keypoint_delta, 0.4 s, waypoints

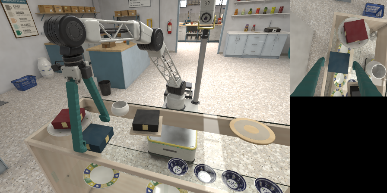R -244 445 501, 0 100 1, 28 -1 96, 165. Camera 502, -2 48 88, 100 4 0

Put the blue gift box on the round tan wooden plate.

R500520502512498545485501450
